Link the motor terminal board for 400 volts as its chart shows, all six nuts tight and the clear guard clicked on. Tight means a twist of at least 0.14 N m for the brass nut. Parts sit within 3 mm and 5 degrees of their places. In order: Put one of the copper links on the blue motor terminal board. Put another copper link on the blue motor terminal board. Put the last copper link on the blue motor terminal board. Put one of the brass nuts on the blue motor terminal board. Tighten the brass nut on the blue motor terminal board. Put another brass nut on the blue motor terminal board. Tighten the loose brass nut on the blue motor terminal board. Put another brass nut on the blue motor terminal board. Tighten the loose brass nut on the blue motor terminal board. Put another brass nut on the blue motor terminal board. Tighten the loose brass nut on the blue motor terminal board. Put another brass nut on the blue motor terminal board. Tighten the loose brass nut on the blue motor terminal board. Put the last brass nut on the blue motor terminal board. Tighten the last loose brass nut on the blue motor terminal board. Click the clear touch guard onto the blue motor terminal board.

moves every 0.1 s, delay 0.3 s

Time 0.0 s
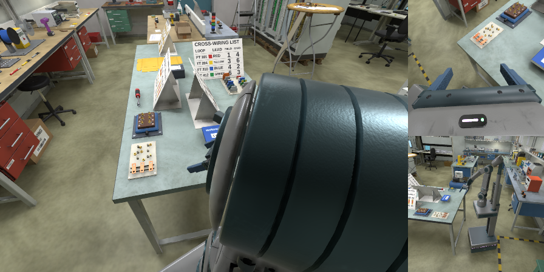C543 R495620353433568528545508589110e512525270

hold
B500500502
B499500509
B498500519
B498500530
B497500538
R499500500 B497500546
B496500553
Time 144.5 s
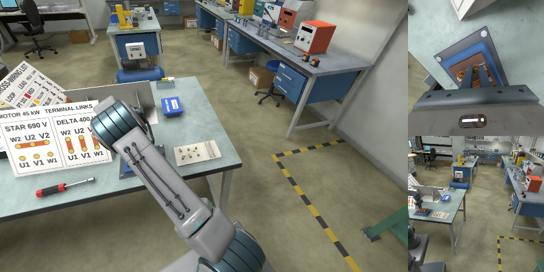C543 R415671406500600500514500599026e452572336

R500500500500463500500
R501500501500447500500
R500499500500441500500
R500499500500440500500
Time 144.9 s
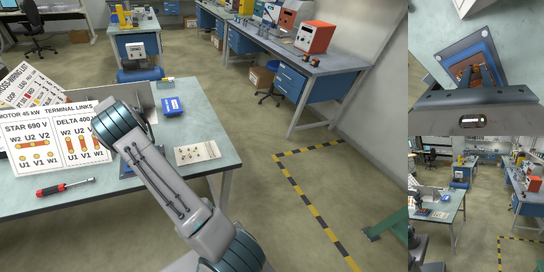C543 R415671406500600500498500600021e453572337

R500500500500441500500
R500500500500441500500e516498513
R500500500500441500500
R500499500500441500500
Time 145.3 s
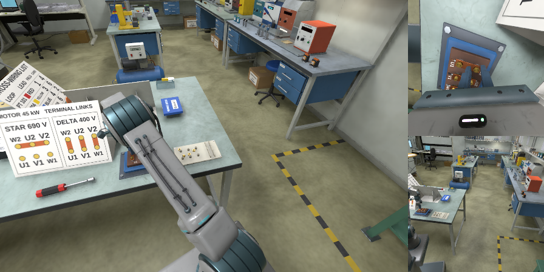C543 R415671406500600499430501571021e457570340

R500500500500441500500
R500500500500440500500
R501500500500440500500
R500500500500441500500
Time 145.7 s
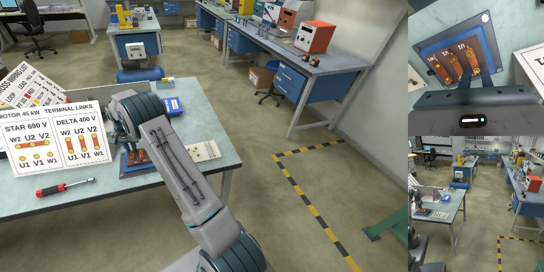C543 R415671405500600499400500491021e463570345

R500500499500441500500
R500500500500441500500
R500500500501441500500
R500500500501441500500
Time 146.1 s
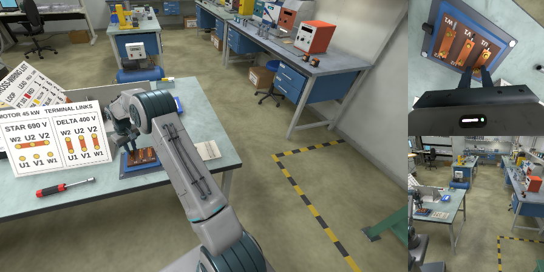C543 R414671405500600499444499417021e469571350

R500500499500440500500
R500500500500447500500
R500500501500460500500
R500499500500475500487
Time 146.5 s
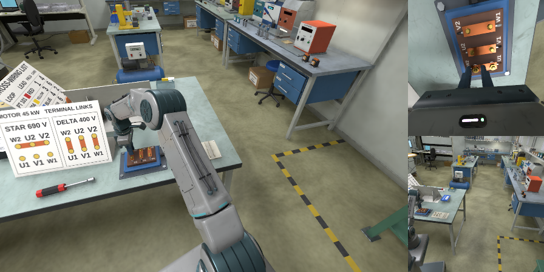C543 R414671405500600499539499408021e476573355

hold
R501500499500498500500
hold
R501500499500514500495
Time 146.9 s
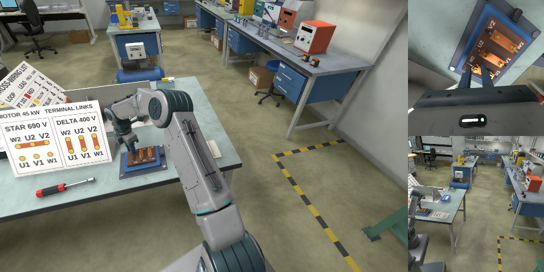C543 R414671405500600499578500438013e478574357

R501500499500537500500
R501500499500554500500
R501500499499560500500
R501500499499561500500e489497492
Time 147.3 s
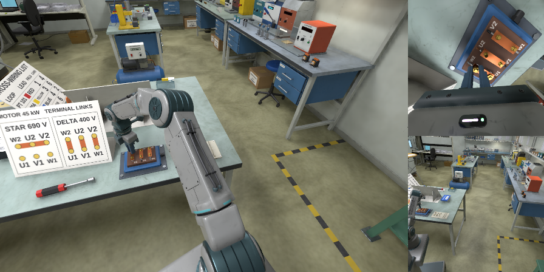C543 R414671405500600499575500434012e477574356

R501501499499561499500
R501501499499561499500
R501501499500561500500
R501501499500560500500
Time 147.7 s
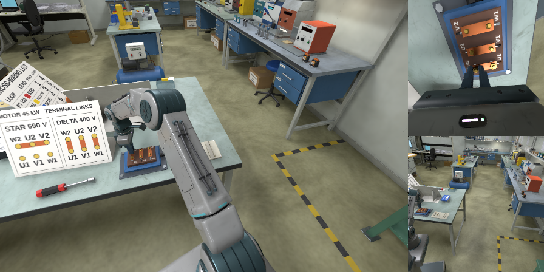C543 R414671405499600499491499400012e472571352

R501501499499560500500
R501501499499561500500
R501501499499561500500
R501501499499560500500
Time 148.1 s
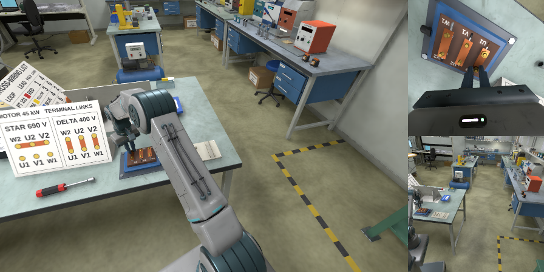C543 R414671405500600500424500435012e467570348

R501501499499560500500
R501501499499561500500
R501501499499561499500
R501501499499560499500
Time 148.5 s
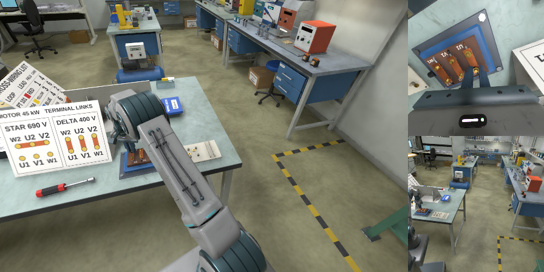C543 R414671406500600500402500518012e462570344

R501501499500560500500
R501501499500555500500
R501501499500545500500
R501501499500535499500
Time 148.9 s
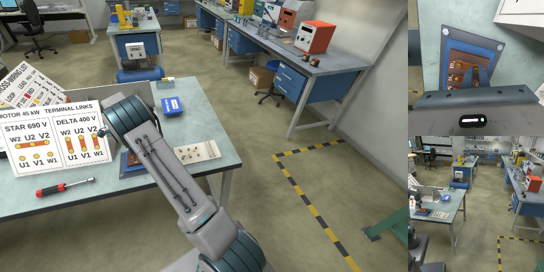C543 R415671406500600499452501588012e456571339

R501501499499528499500
R501501499499522500500
R501501500500517500500
R501501500500511500500
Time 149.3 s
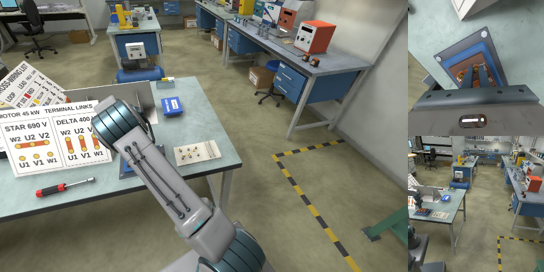C543 R415671406500600500518500598012e451572336

hold
R500501500500502500500
hold
hold
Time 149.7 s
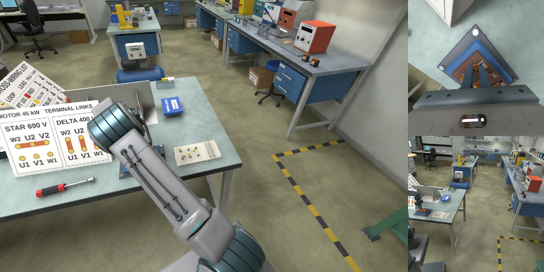C543 R415671406500600500541500591013e450573335

R500501500500501500514
R500501500500501500508
hold
hold
hold
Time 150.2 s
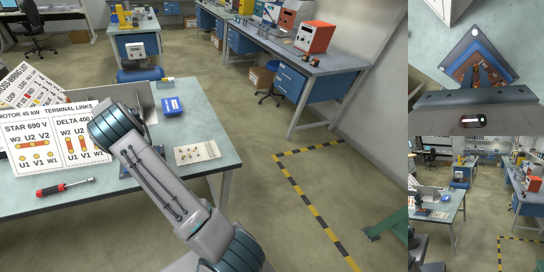C543 R415671406500600500542500591025e450573335

hold
R500497500
R501493500
R504488500500497500500
R509486501500494500500
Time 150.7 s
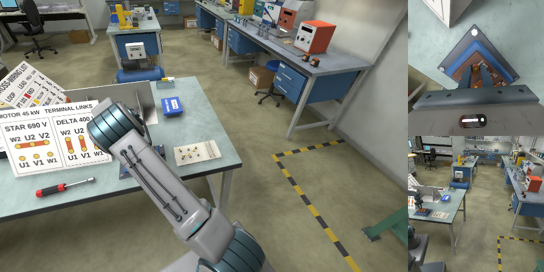C543 R415671406500600500543500590021e450573335

R520487504500486500500
R533490506500478500500
R544493508500471500500
R550496508500466499500
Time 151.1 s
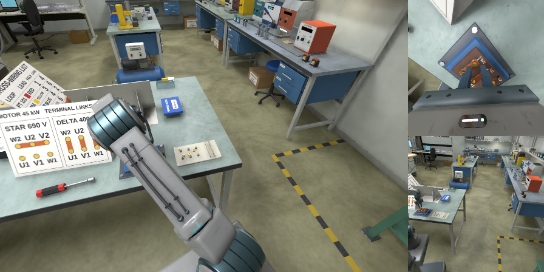C543 R417666406500600500536500593021e452570334

R553498508500464499500
R553499509500463500500
R553502509500463500500
R553506509500463500500
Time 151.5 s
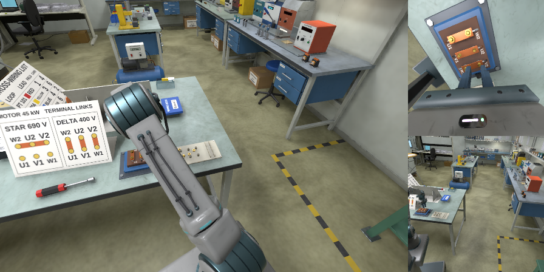C543 R436664409501600500492500600021e462562337

R551511509500463500500
R551514509500463499500
R551515508500464499500
R549515508500464500500e537501517
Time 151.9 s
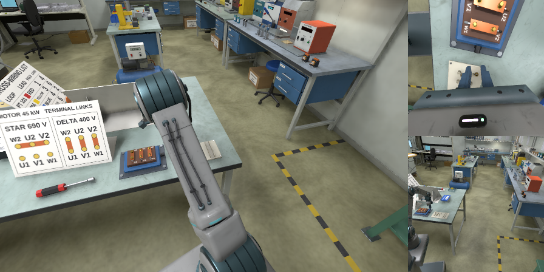C543 R459665412500600500441500581021e477556342

R542516507500465500500
R533516506500468500500
R519513503500476499500
R509508501500485499500
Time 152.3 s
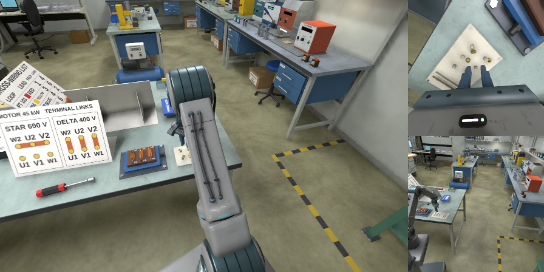C543 R480672415500600500408500539021e491556348

R502504500500493500500
hold
hold
hold
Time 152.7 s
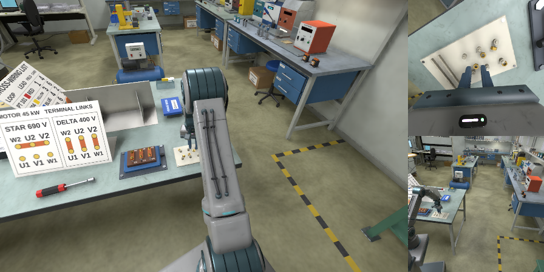C543 R487677416500600499400500508021e499558352

R500502501500499500505
R501505501
R501510501500499500497
R500513501
R500512500
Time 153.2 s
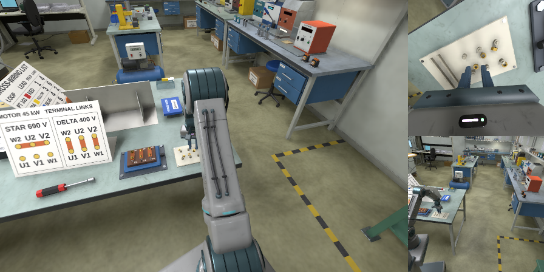C543 R487677416500600499400500507026e500558353

R500508500
R500504500
hold
R500500500
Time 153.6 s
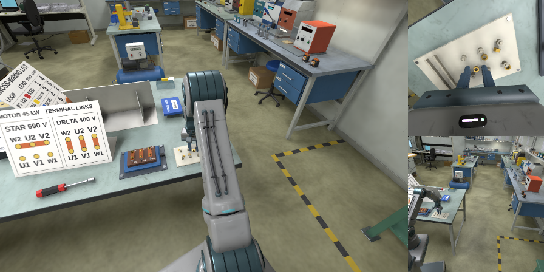C543 R488682417500600499400500506026e499561355

R500500500500500500477
hold
hold
hold
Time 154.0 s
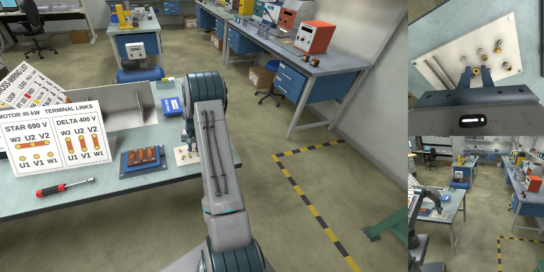C543 R488683417500600499400500506023e499562355

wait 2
R500496500
R500493500
R500487499
R499483499500498500500
R495482498500491500500
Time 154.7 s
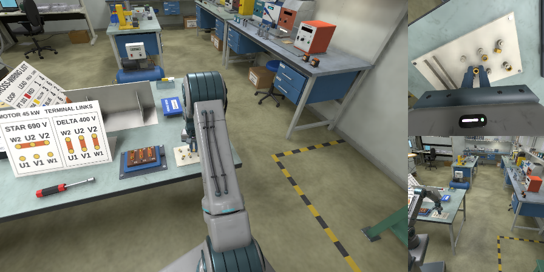C543 R488683417500600499400500506012e499562355

R490483497500481500500
R483486494500469500500
R478488492500459500500
R475490491500454499500
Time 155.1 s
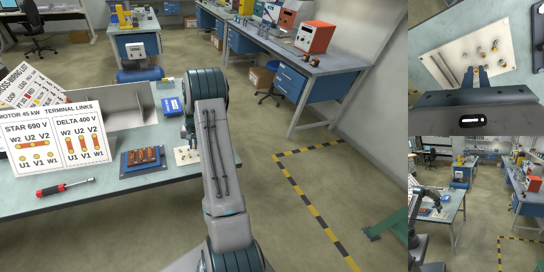C543 R487676416500600499400500501012e500558352

R473490492500452499500
R473490492500451500500
R473490492500451500500
R472491491500451500500
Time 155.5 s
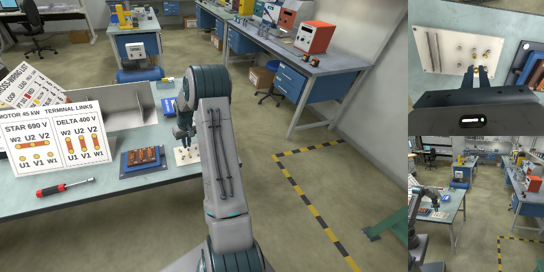C543 R478671414500600499415500447012e501555350

R472491491500451500500
R472493492500452500500
R472494492500452500500
R470497492500451500500e502509508
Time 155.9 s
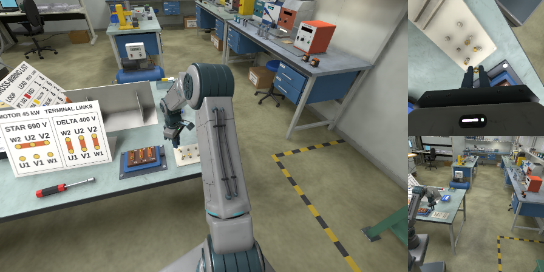C543 R466667410500600499472499404012e502554350

R470499491500451500500
R471501491500451500500
R470501491500451500500
R469501491500451500500
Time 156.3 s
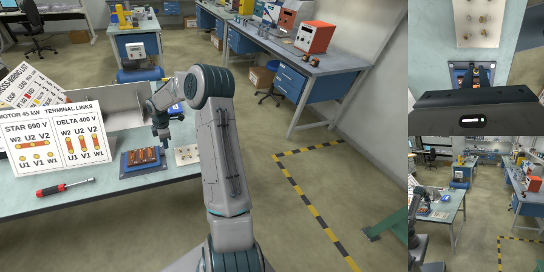C543 R453664407500600499543499410012e502557352

R469501490500451500500
R470501490500451500500
R471502491500452500500
R476503493500454501500
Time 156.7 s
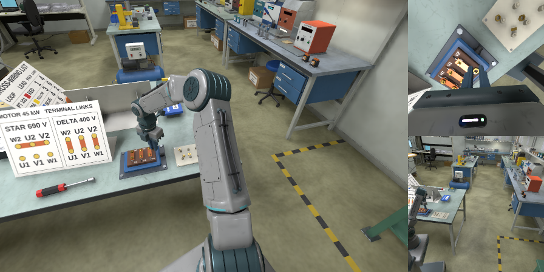C543 R440664403500600499593499462012e501562356

R483505494500457500500
R491504497500467500500
R497504498500479500500
R500502499500490501500
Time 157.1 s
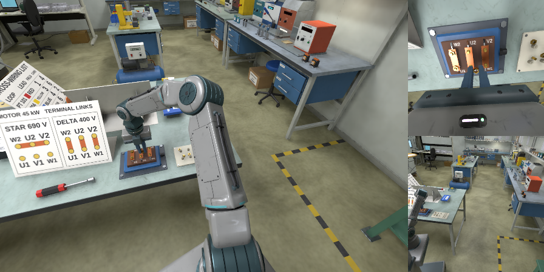C543 R428665399500600499595500532012e497568359

R500501500
R500500500500500500500
R500500500
R500500500
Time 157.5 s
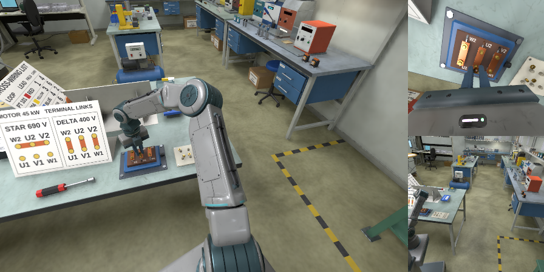C543 R426667398500600499578501563012e497571361

R500502500
R500504500
R500506500
R500507500
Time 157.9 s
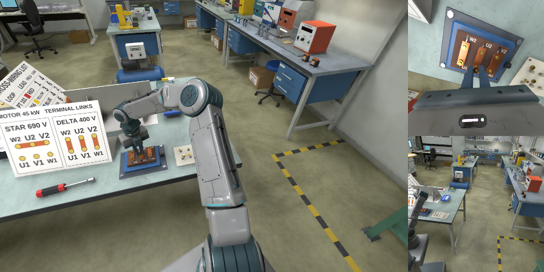C543 R426667398500600499577501563012e497571362

R500506500
R500504500
hold
hold
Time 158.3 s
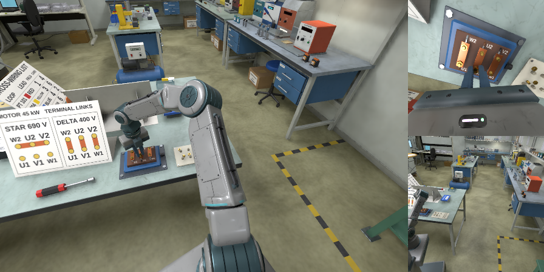C543 R426669398500600499577501563012e497572362

R501501500500524500500e497497498
R502500500500548500500
R502500500500558500500
R502500500500559500500
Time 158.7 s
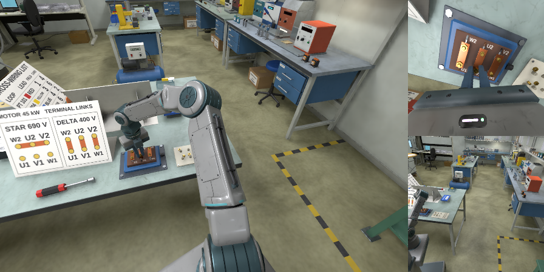C543 R426670398500600499577501563012e496572362

R502500500500559500500
R502500499500558500500
R502500499500558500500
R502500499499559500500
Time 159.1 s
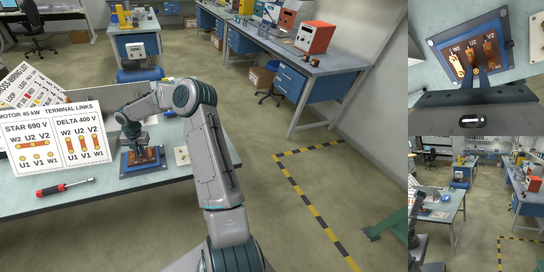C543 R426670398500600499600500490012e492568359

R502500498499559500500
R502500498500559499500
R502500498500559499500
R502500498499559500500
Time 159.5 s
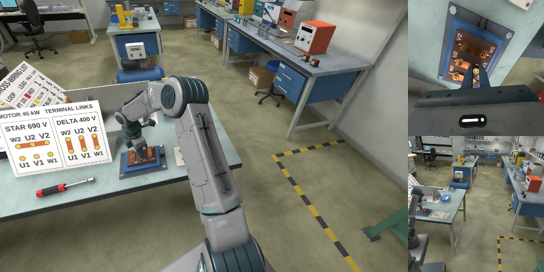C543 R427670398500600499557500417012e487564354

R501500498499558500500
R501501498499558500500
R501501498499559500500
R500501498499559499500
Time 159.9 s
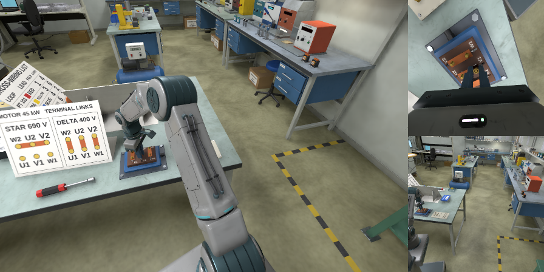C543 R427670398500600499473499404012e480561348

R500501498500559499500
R500501498500558500500
R500501499499558500500e487501491
R500501499499559500500
